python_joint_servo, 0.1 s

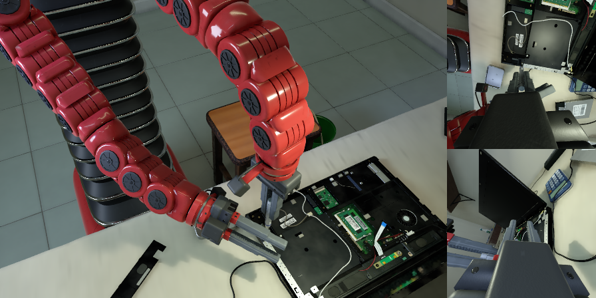R joints -14 15 -4 3 136 -9 -81, 761 173 111, 77 61 -16, 13 -40 -91, 24. L joints -25 30 18 -3 -1 -25 96, 691 198 127, -1 2 -100, 95 30 0, 10. Torso joints 732. Camera 1018 -49 763, -60 27 -75, 43 91 -1
right.servo_j([-0.248, 0.268, -0.063, 0.055, 2.378, -0.153, -1.417])
right.gripper.move(0.024)
left.servo_j([-0.429, 0.523, 0.321, -0.060, -0.017, -0.443, 1.670])
left.gripper.move(0.010)
torso.move(0.732)

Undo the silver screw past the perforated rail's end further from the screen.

right.servo_j([-0.251, 0.269, -0.062, 0.053, 2.385, -0.154, -1.423])
left.servo_j([-0.299, 0.569, 0.242, -0.132, -0.092, -0.385, 1.061])
left.gripper.move(0.000)
